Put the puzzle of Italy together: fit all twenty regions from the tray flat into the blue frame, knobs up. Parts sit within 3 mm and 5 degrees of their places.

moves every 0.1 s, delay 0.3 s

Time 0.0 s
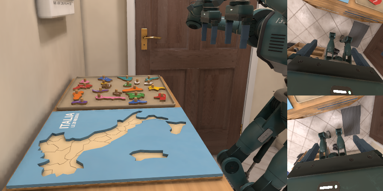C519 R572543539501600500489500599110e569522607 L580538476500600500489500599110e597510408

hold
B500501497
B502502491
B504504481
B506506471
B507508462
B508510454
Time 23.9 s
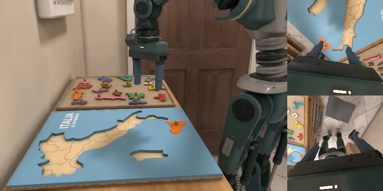C519 R596507584500600500580500559110e653485621 L501560432500600500428500569082e552454412

L460488484500500500515
L462489484
L466491486
L473494490
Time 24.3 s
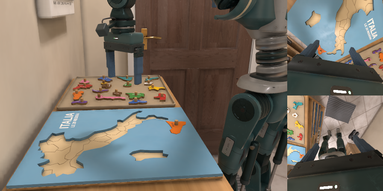C519 R596507584500600500580500559110e653485621 L485554425501600500428500569107e546458411

L480496493
L490498497
hold
hold
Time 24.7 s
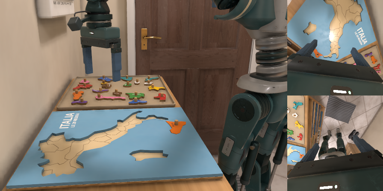C519 R596507584500600500580500559110e653485621 L473551420501600500428500569110e539462412

L500500500500499501500
hold
L500501500500500500500
hold
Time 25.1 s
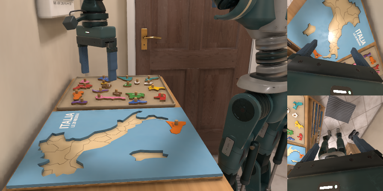C519 R596507584500600500580500559110e653485621 L472551420500600500427500569110e539462412

hold
L499502507500500500490
L498505515500500500480
L496508525500499500500
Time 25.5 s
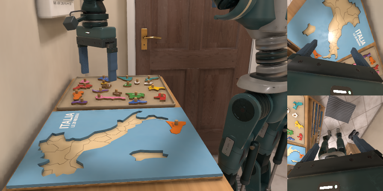C519 R596507584500600500580500559110e653485621 L472551420500600500427500569110e538462412

L494510532500499500481
L493511538500499500500
L493513540500499500489
L493514542500499500500e479511508
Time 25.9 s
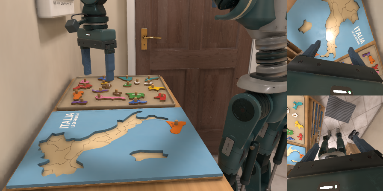C519 R596507584500600500580500559110e653485621 L470554430500600500427500568082e534463414

L493514542500499500490e478514509
L492514542500499500500e477516510
L491514541500498500489
L491514541
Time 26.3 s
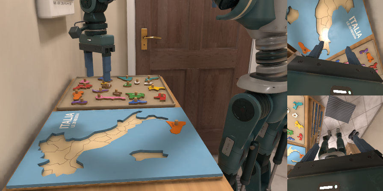C519 R596507584500600500580500559110e653485621 L467560447500600500426500567062e525467418

L492515541500499501489
L492516542500499501500
L492516542500499500489
L492515542501499500500
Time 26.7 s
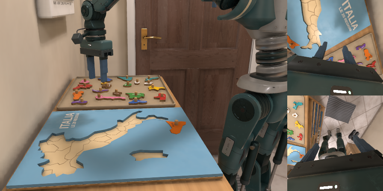C519 R596507584500600500580500559110e653485621 L463566464500600500424500565042e515476423

L492515542501499500495
L492515542500499500500
L493516541500499501500
L493517541500498501500
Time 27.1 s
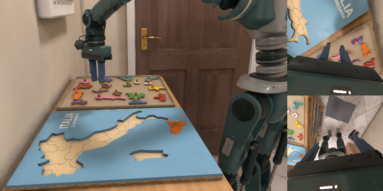C519 R596507584500600500580500559110e653485621 L460572482500600500423500564027e506489430

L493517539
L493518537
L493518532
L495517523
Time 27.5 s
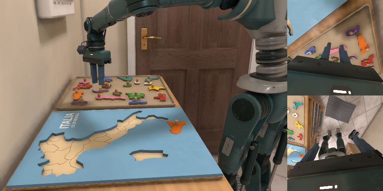C519 R596507584500600500580500559110e653485621 L457579497500600500422500562027e501501438

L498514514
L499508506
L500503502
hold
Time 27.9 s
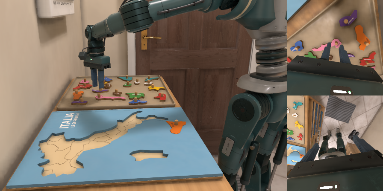C519 R596507584500600500580500559110e653485621 L455586509500600500422500562027e497514451

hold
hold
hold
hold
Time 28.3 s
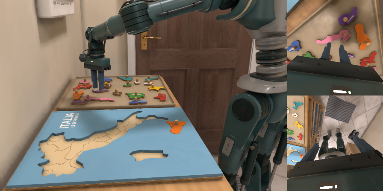C519 R596507584500600500580500559110e653485621 L455587510500600500422500563027e497514451

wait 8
L494500498
L487501495
L479501493
L476501492
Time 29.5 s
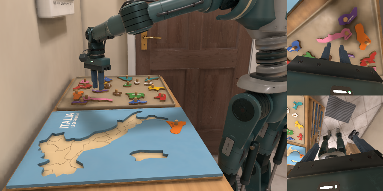C519 R596507584500600500580500559110e653485621 L454587510500600500422500563027e497514451

L478500493
L483500495
L491501498
hold
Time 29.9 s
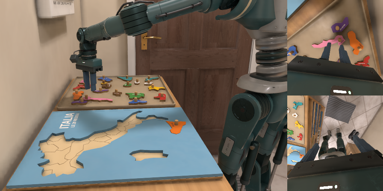C519 R596507584500600500580500559110e653485621 L445588507500600500422500562027e496516455

hold
L500500500500499500500
hold
hold
hold
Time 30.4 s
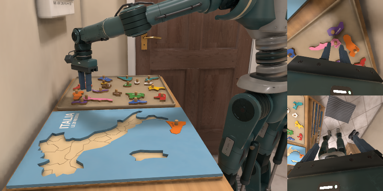C519 R596507584500600500580500559110e653485621 L443588506500600500422500563027e496516456

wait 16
L499501500
L499502500
L499503500
L499504500
L499505500
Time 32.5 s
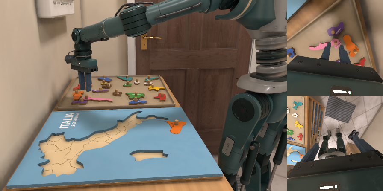C519 R596507584500600500580500559110e653485621 L442588506500600500421500562027e496517457

L499506500500501500500
L500506500
L500505500
L500505500
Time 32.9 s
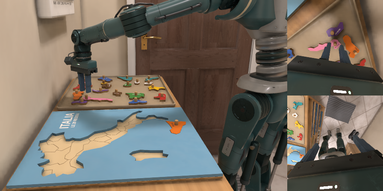C519 R596507584500600500580500559110e653485621 L442590506500600500421500562027e496517457

L500505500
L499505500
L499505500
L499505500
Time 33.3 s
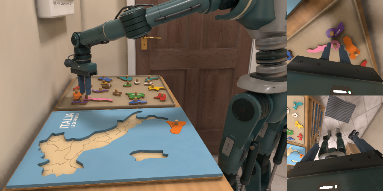C519 R596507584500600500580500559110e653485621 L442592506500600500422500563027e496518458

L500505500
L500504499
L500504499
L500503500
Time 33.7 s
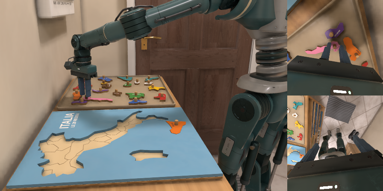C519 R596507584500600500580500559110e653485621 L442594506500600500422500562027e496519459

L500502500
L500501500
hold
hold
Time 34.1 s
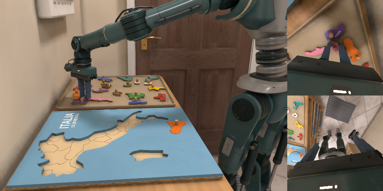C519 R596507584500600500580500559110e653485621 L442596506500600500422500563027e496520459

L500500500500500500473
hold
hold
hold
hold
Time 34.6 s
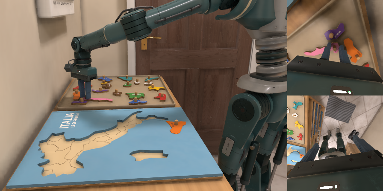C519 R596507584500600500580500559110e653485621 L442596506500600500422500563018e496520459

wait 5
L500492500
L500483500
L503473496
L508470492500499500500
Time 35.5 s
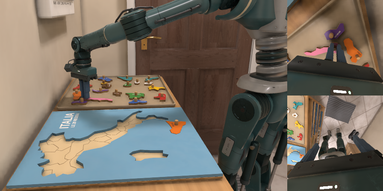C519 R596507584500600500580500559110e653485621 L442596506500600500422500563011e496519459

L512472485500494500500
L516479479500488500500
L517486476500484499500
L518490475500483499500
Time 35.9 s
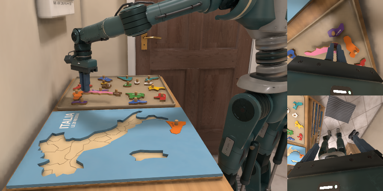C519 R596507584500600500580500559110e653485621 L444585504499600500421500561011e497513451

L519493474500483499500
L519495474500483500500
L519496474500483500500
L519497473500483499500
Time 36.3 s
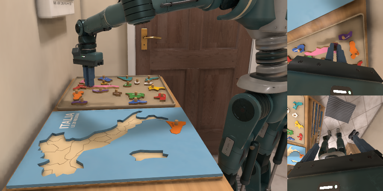C519 R596507584500600500580500559110e653485621 L451579494499600500409500542011e500502439

L520497473500484499500
L520498474500484500500
L520498474500483500500e514474486
L519499474500483500500
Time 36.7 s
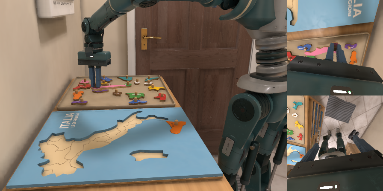C519 R596507584500600500580500559110e653485621 L459577482500600500402500518011e505489431

L519500473500483499500
L520501473500484499500
L520502474500483500500
L519502474500483500500
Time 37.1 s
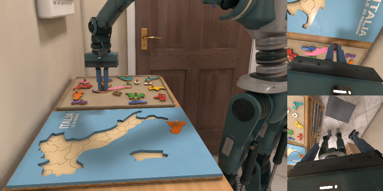C519 R596507584500600500580500559110e653485621 L467577473499600500400499497011e510481427

L519504474500484500500
L519506474500484500500
L520508475500483499500
L519510475500484499500
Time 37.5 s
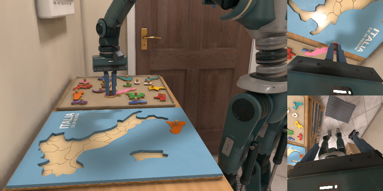C519 R596507584500600500580500559110e653485621 L476578461500600500405500469011e516470423

L517516477500490500500
L514521481500496500500
L509522488500499500500
L503520495
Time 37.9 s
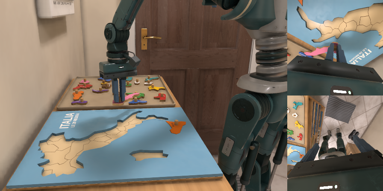C519 R596507584500600500580500559110e653485621 L484581450500600500414500448011e519466423

L500512499
hold
hold
hold
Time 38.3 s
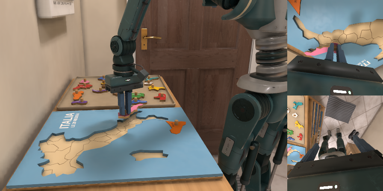C519 R596507584500600500580500559110e653485621 L487590446500600500415500447011e516470424

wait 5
L500501500
L500502500
L500503500
L499503500
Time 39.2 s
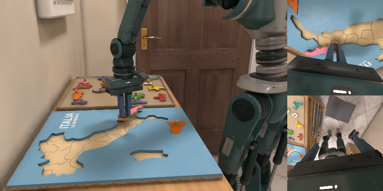C519 R596507584500600500580500559110e653485621 L487590446500600500415500447011e516470424

L499503500500499500500
L499503500
L499503500
L499502500
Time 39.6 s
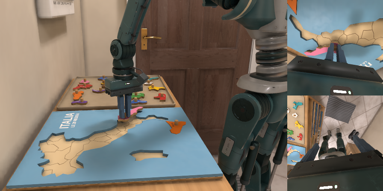C519 R596507584500600500580500559110e653485621 L487592446500600500415500447011e515471424

L500501500
hold
hold
hold
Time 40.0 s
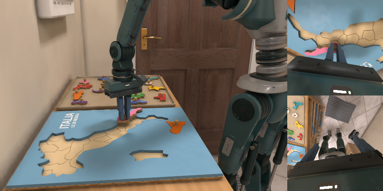C519 R596507584500600500580500559110e653485621 L487593446500600500416500446011e515471424

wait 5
L500501500
hold
L500502500
hold
L500501500
L500501500
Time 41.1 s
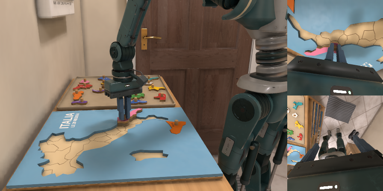C519 R596507584500600500580500559110e653485621 L487593446500600500416500446011e515472424

L500502500
hold
L500501500
L500501500
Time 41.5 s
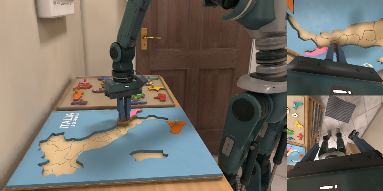C519 R596507584500600500580500559110e653485621 L487594446500600500416500446011e514472424

L500502500
L500503500
L500503500
L500502500
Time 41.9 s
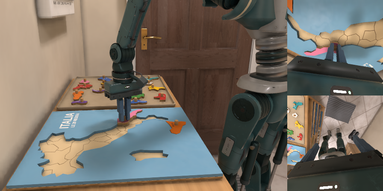C519 R596507584500600500580500559110e653485621 L487594446500600500416500446011e514473424

hold
hold
L500501500
L500502500
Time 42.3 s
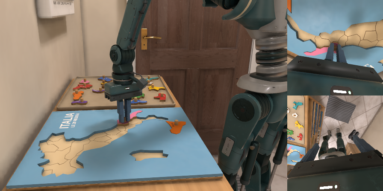C519 R596507584500600500580500559110e653485621 L487595446500600500416500446011e514473425

L500500500
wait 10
L500500500500500500514
L500500500500500500508
hold
hold
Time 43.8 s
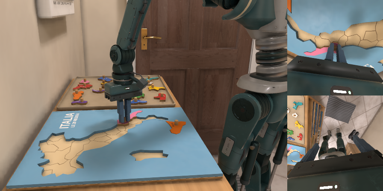C519 R596507584500600500580500559110e653485621 L487595446500600500416500446011e514473425

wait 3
L500498499
L500496499
L500492500
L500489501500500500504
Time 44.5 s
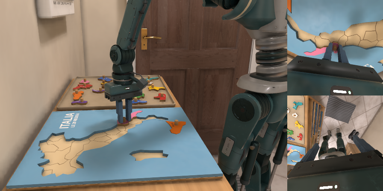C519 R596507584500600500580500559110e653485621 L487595446500600500416500446019e514473425

L500488501
L500488500500500500505
L500490500
L501492500
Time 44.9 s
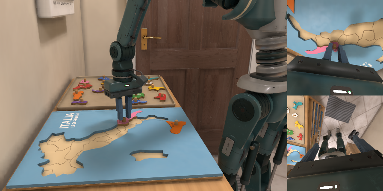C519 R596507584500600500580500559110e653485621 L487591446500600500416500446023e516470424

L501496501
hold
hold
hold
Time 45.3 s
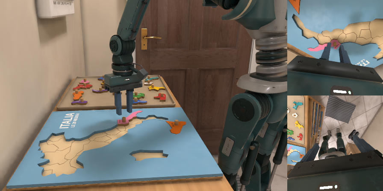C519 R596507584500600500580500559110e653485621 L487587446500600500416500446028e517467424

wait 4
L500498500
L500492500
L500485502
L502481511500502500500
L503480521500505500500
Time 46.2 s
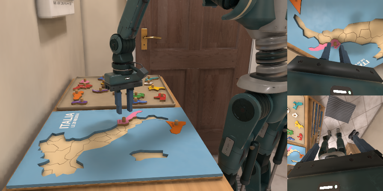C519 R596507584500600500580500559110e653485621 L487586446500600500416500446028e518467423

L504486532500508500500
L505494539500510500500
L506501544500512500500
L506504544500512500500
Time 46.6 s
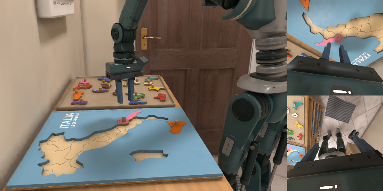C519 R596507584500600500580500559110e653485621 L488579454500600500412500452028e520463424

L507505543500512500500
L507506543500512500500
L508508543500512500500
L507509542501511500500
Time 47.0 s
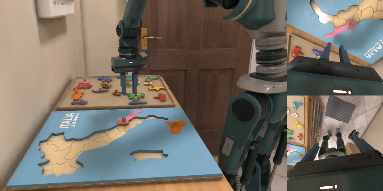C519 R596507584500600500580500559110e653485621 L491580472500600499405500468028e513470426

L506510538501510500500
L504511533500509500500
L503512524500506500500
L502512516
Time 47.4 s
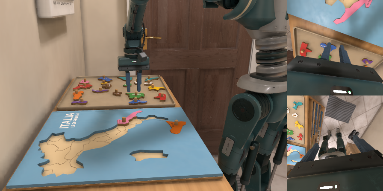C519 R596507584500600500580500559110e653485621 L493583489500600500401500484028e506485430

L501508508
hold
hold
hold
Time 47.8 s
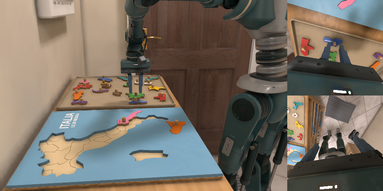C519 R596507584500600500580500559110e653485621 L494588497500600500401500489028e503495433

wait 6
L500501500
L500503500
L500504500
L500505500
L500505500
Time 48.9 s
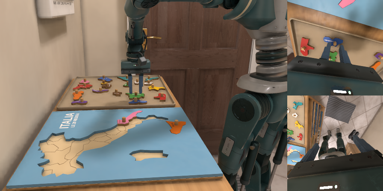C519 R596507584500600500580500559110e653485621 L494588497500600500401500489028e503495433

L500505500
L499505500
L500505500
L500505501
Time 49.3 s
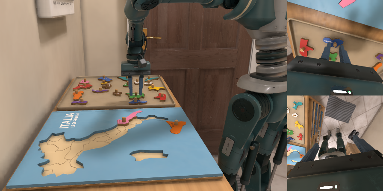C519 R596507584500600500580500559110e653485621 L494590497500600500401500489028e503496433

L500505501
L500505500
L500505499
L500505499
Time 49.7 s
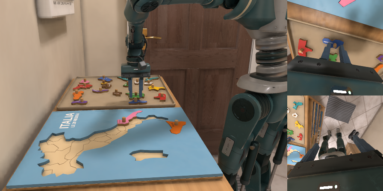C519 R596507584500600500580500559110e653485621 L494592497500600500401500489028e503498434

L500505500
L500505500
L500504500
L500503500
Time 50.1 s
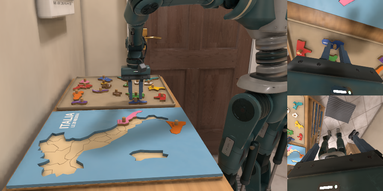C519 R596507584500600500580500559110e653485621 L494594497500600500401500489028e503499434

L500502500
hold
hold
hold
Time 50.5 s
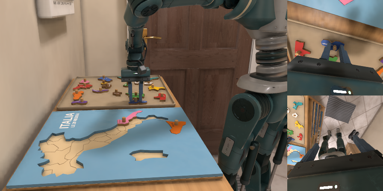C519 R596507584500600500580500559110e653485621 L494596497500600500401500489028e502500435

L500500500500500501473
hold
L500500500500500500500
hold
hold
